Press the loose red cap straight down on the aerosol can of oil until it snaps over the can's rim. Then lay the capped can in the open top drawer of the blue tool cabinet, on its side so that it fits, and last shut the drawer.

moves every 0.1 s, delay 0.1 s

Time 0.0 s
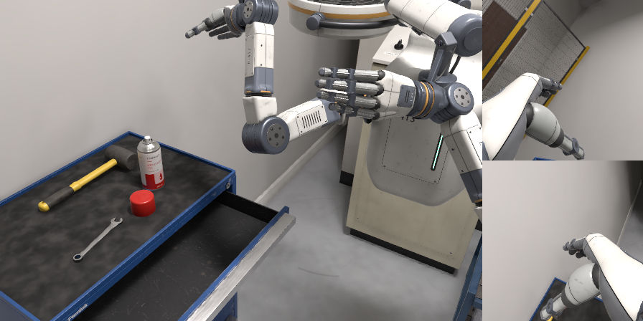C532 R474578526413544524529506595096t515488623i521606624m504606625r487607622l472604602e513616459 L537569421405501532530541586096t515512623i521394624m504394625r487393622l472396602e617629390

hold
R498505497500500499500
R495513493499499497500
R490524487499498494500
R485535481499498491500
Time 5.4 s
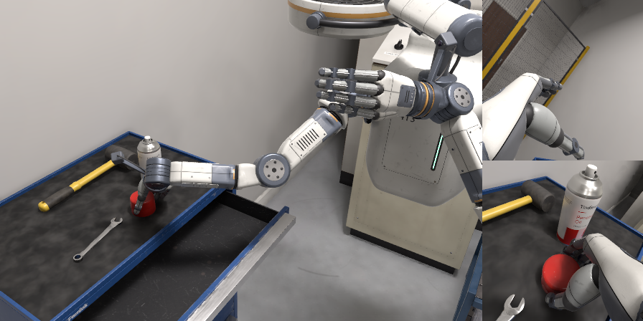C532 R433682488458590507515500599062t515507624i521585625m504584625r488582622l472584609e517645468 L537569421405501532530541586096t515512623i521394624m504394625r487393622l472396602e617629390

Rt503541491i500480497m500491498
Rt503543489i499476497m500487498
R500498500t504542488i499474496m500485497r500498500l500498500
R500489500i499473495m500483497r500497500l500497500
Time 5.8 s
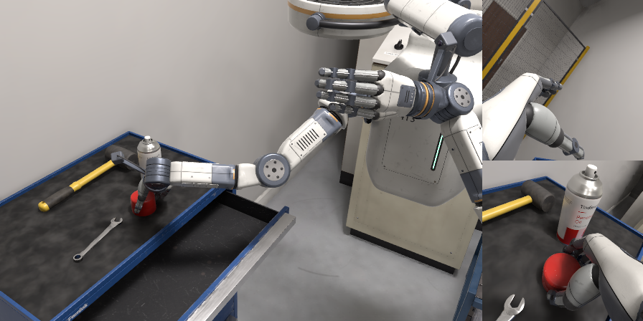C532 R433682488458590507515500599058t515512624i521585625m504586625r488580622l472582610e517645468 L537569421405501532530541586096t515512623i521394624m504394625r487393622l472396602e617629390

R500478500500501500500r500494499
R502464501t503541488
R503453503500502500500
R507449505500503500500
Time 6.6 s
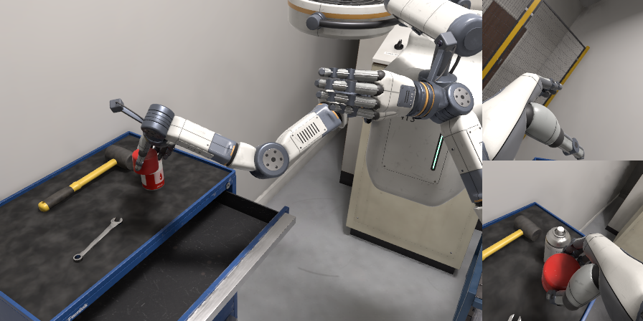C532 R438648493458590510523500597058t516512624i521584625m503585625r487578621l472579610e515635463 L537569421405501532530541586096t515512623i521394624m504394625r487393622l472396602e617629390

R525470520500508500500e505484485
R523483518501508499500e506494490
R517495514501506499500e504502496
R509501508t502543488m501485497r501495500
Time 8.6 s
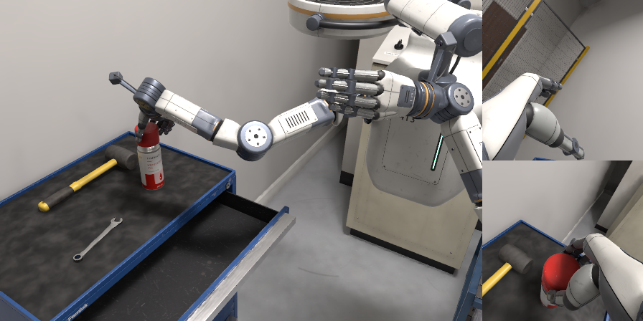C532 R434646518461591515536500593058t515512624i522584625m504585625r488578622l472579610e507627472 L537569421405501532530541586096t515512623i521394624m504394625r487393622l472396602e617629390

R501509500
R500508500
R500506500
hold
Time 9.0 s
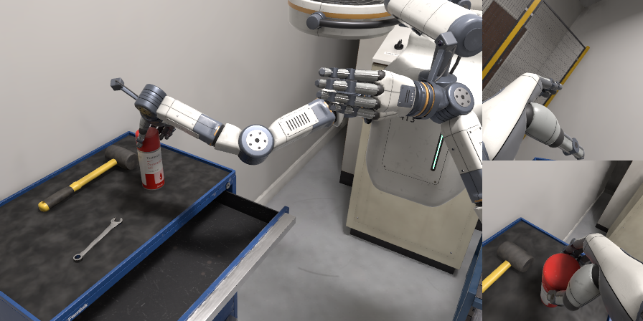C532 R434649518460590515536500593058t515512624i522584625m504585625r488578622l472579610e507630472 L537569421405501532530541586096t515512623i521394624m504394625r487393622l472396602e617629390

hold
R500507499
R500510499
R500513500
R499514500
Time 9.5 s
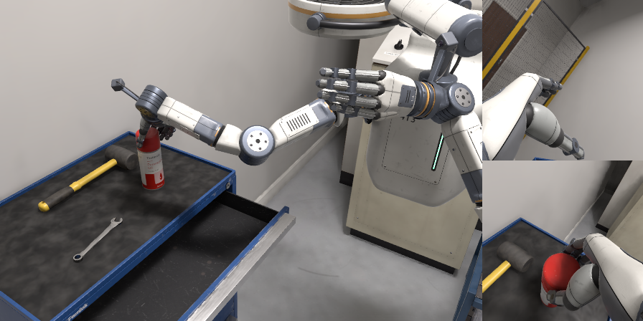C532 R435650518460590516536500593058t516511624i522584625m504584625r488578622l472579610e508630472 L537569421405501532530541586096t515512623i521394624m504394625r487393622l472396602e617629390

R499515500t503544487i498476496m500487498r500495499
hold
hold
R499513500
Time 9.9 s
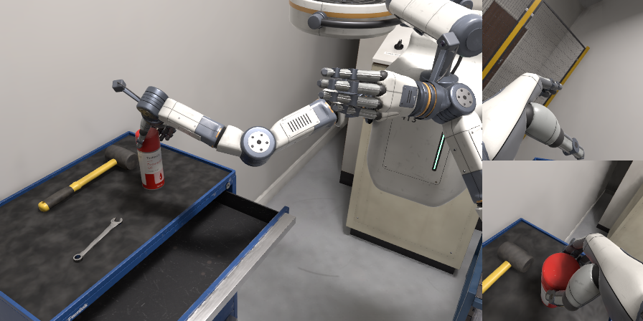C532 R435650518459590516536500593058t517511624i522583625m505584625r488576621l472579610e508631472 L538569421405501532530541586096t515512623i521394624m504394625r487393622l472396602e617629390

R499507499r500497500
R499500499
R499494500
R499489500
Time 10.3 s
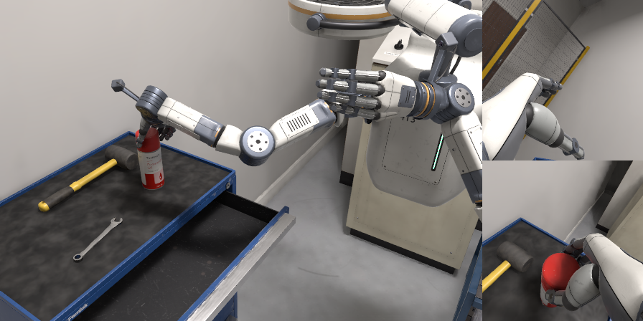C532 R435650518460590515536500593058t517511624i522584625m504584625r488577621l472579610e508630472 L537569421405501532530541586096t515512623i521394624m504394625r487393622l472396602e617629390

R500489500
R501494500
hold
hold
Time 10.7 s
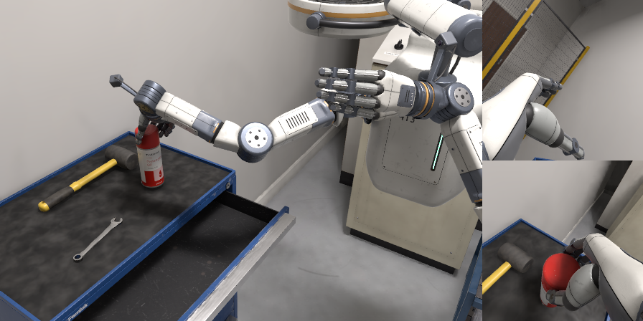C532 R434647518461591515536500593058t516511624i521584625m504585625r487577622l472579610e507628472 L537569421405501532530541586096t515512623i521394624m504394625r487393622l472396602e617629390

hold
hold
R500502500
R500505500t504543487r500495499
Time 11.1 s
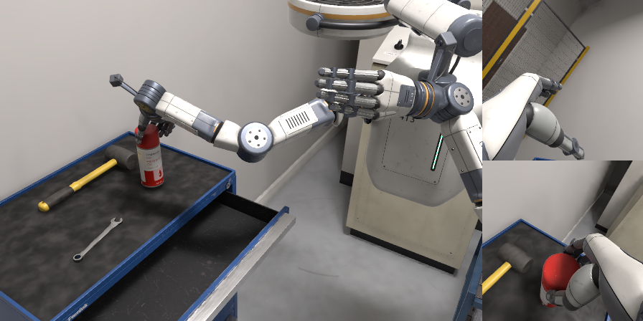C532 R434647518461591515536500593058t516511624i521584625m504585625r487577622l472579610e507628472 L537569421405501532530541586096t515512623i521394624m504394625r487393622l472396602e617629390

R501507500
R501506500t503534493i500481498m500489499r500497499
Rt500512499i500493500m500496500r501499500
R500501500t499499500i500501500m500501500r500502500l500501500
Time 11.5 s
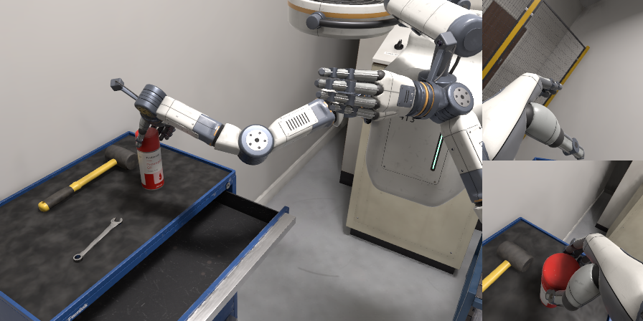C532 R434650518460591515536500593058t518511624i521584625m503585625r487577621l472579610e508630472 L537569421405501532530541586096t515512623i521394624m504394625r487393622l472396602e617629390

Rt499497500i500503500m500503500r500504500l500504500
R500501500t499496500i500505500m500505500r500506500l500505500
Rt499483499i500517500m500517500r500518500l500515497
Rt499475497i500517500m500520500r500526500l500520493
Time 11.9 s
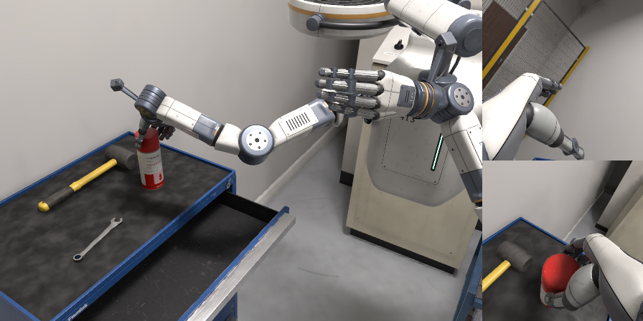C532 R434650518460591515536500593067t517506624i521588626m503588625r487582622l472584610e508630472 L537569421405501532530541586096t515512623i521394624m504394625r487393622l472396602e617629390

Rt499480497i500511499m501515500l500517493
Rt499492498i500505498l500510495
Rt499501501
hold
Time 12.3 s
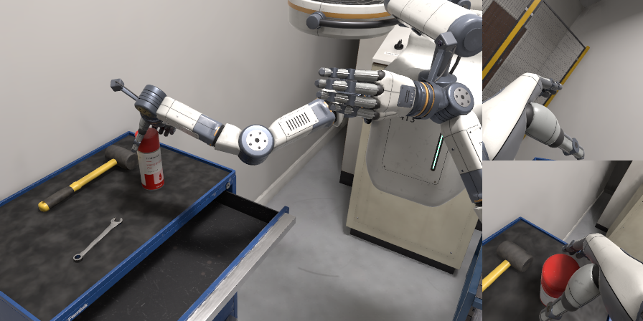C532 R434650518460591515536500593096t516485622i521602626m504606626r487606622l472603602e508630472 L537569421405501532530541586096t515512623i521394624m504394625r487393622l472396602e617629390

Rt500502501
hold
Rr501501500
R500500500500500501500
R500503500501499503500
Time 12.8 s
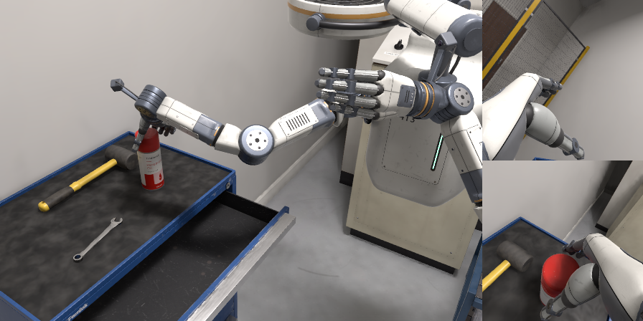C532 R434650518460591515536500593096t515487623i521602625m504606626r487607621l472604602e508630472 L537569421405501532530541586096t515512623i521394624m504394625r487393622l472396602e617629390

R500506500501498506500
R501509500501496511500e514525493
R501512500502494514500
R502514500503493516500
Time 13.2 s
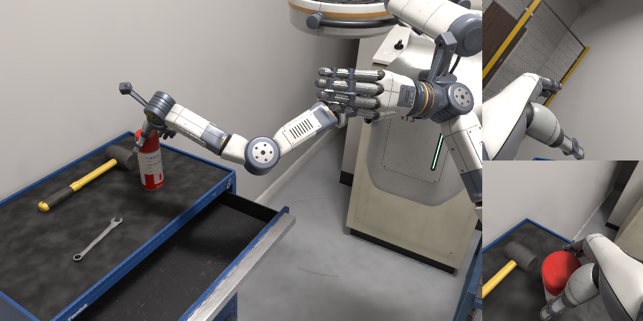C532 R434653518449585514531503595096t515488623i521602625m504606626r488607621l472604602e511636469 L537569421405501532530541586096t515512623i521394624m504394625r487393622l472396602e617629390

R502515501503493516500
R501514501503494517500
R501515501503494517500
R501515501502493517500
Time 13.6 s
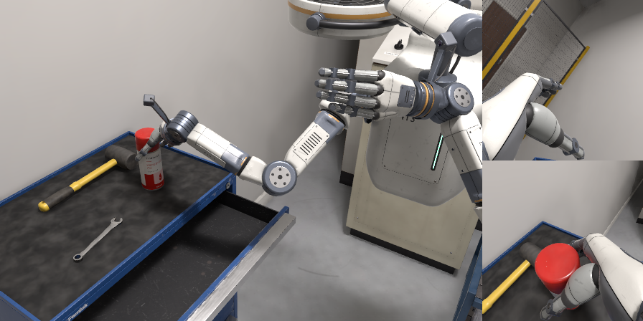C532 R434658518428569511520505598096t515488623i521602625m504606626r488607621l472604602e522650467 L537569421405501532530541586096t515512623i521394624m504394625r487393622l472396602e617629390

R501515501502493517500
R501515501503494517500
R501515501503494516500
R501515501503493516500
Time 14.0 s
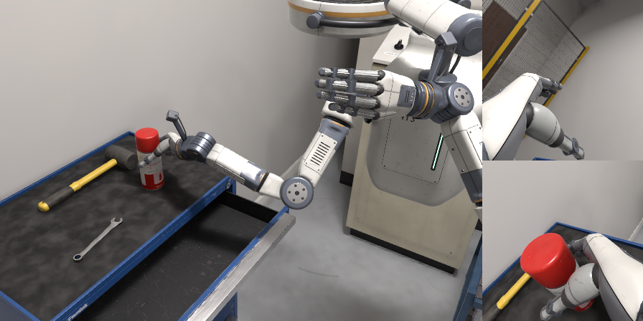C532 R433664517413548505508505600096t515488623i521602625m504606626r488607621l472604602e534662469 L537569421405501532530541586096t515512623i521394624m504394625r487393622l472396602e617629390

R501515502503493517500
R501515502502494516500
R500513501502494514500
R500510501502496510500
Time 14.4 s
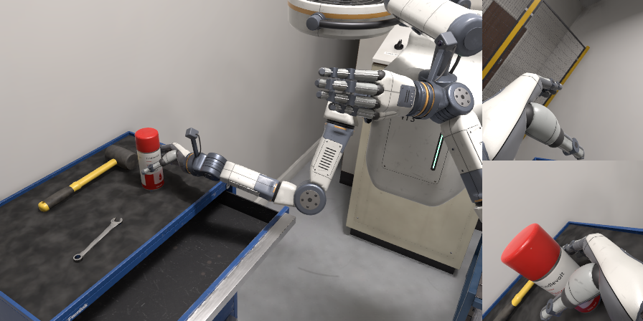C532 R433669518403526497497502600096t515488623i521602625m504606626r488607621l472604602e543670476 L537569421405501532530541586096t515512623i521394624m504394625r487393622l472396602e617629390

R500506500501497506500
R500503500500499503500
R500501500500500501500
hold
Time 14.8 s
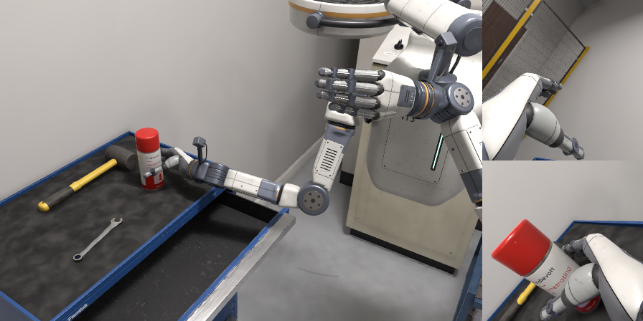C532 R433672518402518494493500600096t515488623i521602625m504606626r488607621l472604602e546672478 L537569421405501532530541586096t515512623i521394624m504394625r487393622l472396602e617629390

hold
Rt500505502i500497500m500495500r500495500l500497502
Ri500497500
Rt500504501i500499500r500495500
Rt500506501m500496500r500495500
Rt500505500i500504498m500496500r500495500l500498501
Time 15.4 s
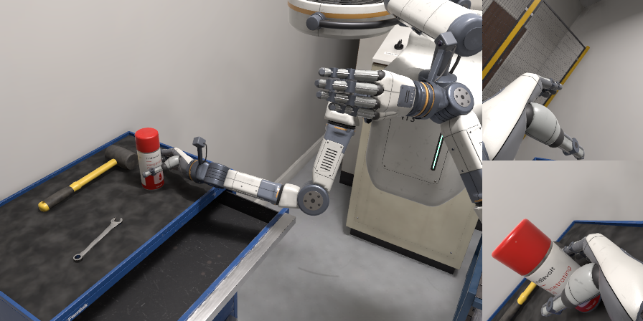C532 R433671517402518494493500600091t515492624i521595627m504602626r488602622l472602604e546672478 L537569421405501532530541586096t515512623i521394624m504394625r487393622l472396602e617629390

Rt500505500i500508498m500496500r500495500l500498501
Rt500503500i500509498m500496500r500495500
Rt500504500m500496500r500495500
Rt500504500m500496500r500495500l500499501
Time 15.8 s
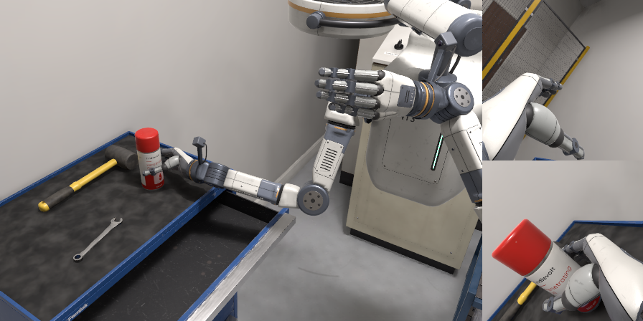C532 R433671517402518494493500600085t515498625i521600626m504597626r488596622l472600605e546672478 L537569421405501532530541586096t515512623i521394624m504394625r487393622l472396602e617629390

Rt500504500m500495500r499495500
Rt500504500m500495500r499495500l500502499
Rt499504500m500495500r500495500l500503498
Rm500495500r500495500
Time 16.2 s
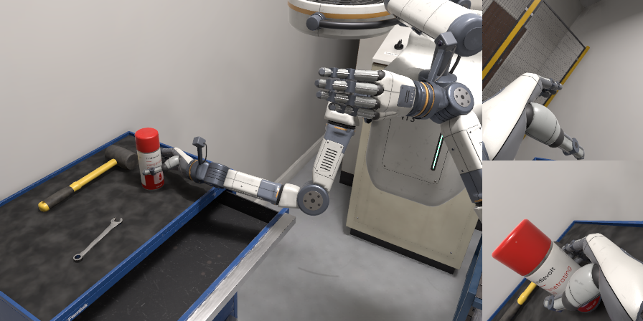C532 R433671517402518494493500600079t515503625i521602626m504591626r487590621l472598606e546672478 L537569421405501532530541586096t515512623i521394624m504394625r487393622l472396602e617629390

Rt500503500m500495500r500495500
Rt500499500m499495500r500495500
Rm499495500r500495500
Rm500495500r500495500
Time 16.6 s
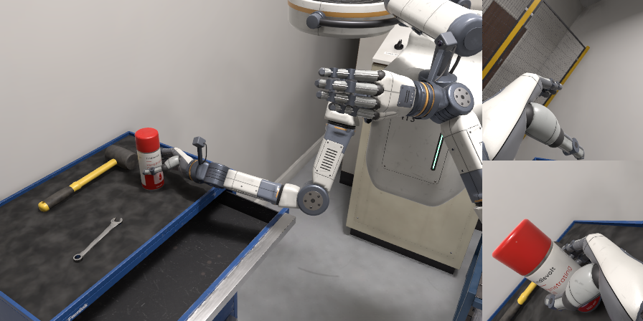C532 R433671517402518494493500600074t515505625i521602625m504585626r487584621l473598605e546672478 L537569421405501532530541586096t515512623i521394624m504394625r487393622l472396602e617629390

Rt500499500m500495500r500500501
R501494500501499499500m500495500r500501500
R501483499503498498500m500499500r500505500l499501500
R504470496506497495500t501516500i500494502m500496499l499498501
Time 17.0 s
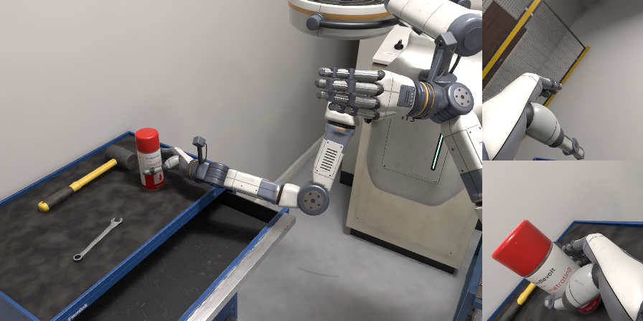C532 R433671518402518493493499600073t515503625i521602625m504580626r487582622l473598605e546673478 L537569421405501532530541586096t515512623i521394624m504394625r487393622l472396602e617629390

R510459490508495493500t502533496i500485503m500492497
R514463486510493491500t503544491i499478503m501487496r500499500l500499501e503504510
R514474486511492490500t503537492i499483502m501483496r500497500
R513485487512492489500t504539490i500484500m501480495r500494500
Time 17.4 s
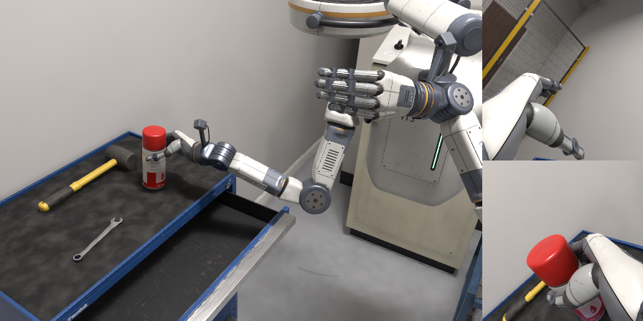C532 R437657514405529490486489598060t514511625i521592628m503582625r487586622l472597606e548674483 L537569421405501532530541586096t515512623i521394624m504394625r487393622l472396602e617629390

R512491487513492489500i500486500r500494499l500497501e503506522
R512494487513492489500m501480495r500494499l500497501e502506532
R514495486513492489500i500493500m501478495l500497501e499505537
R516495485513492489500t501538490r500497500l500497501e498502531
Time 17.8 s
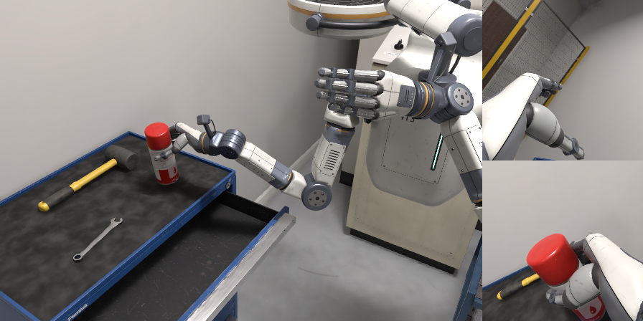C532 R443653508413547486472475593056t517513625i520585628m504582625r487583621l473592608e549677492 L537569421405501532530541586096t515512623i521394624m504394625r487393622l472396602e617629390

R516497484513492488500
R516497483513492488500
R516498483513492489500
R516498484513492489500t499537490
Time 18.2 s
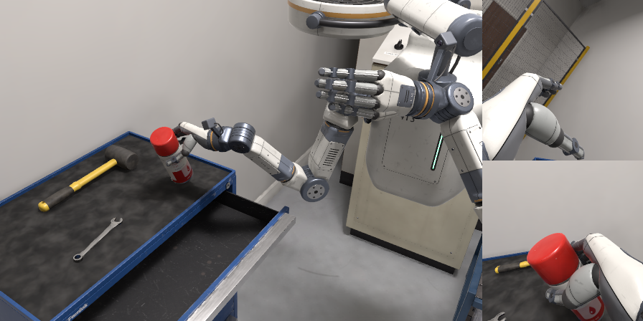C532 R451652501424564487456464582056t517513625i520586628m504582626r487583622l473587610e548677501 L537569421405501532530541586096t515512623i521394624m504394625r487393622l472396602e617629390

R516499484513492488500
R515500484513492488500
R514500484513492488500
R513501485513492488500
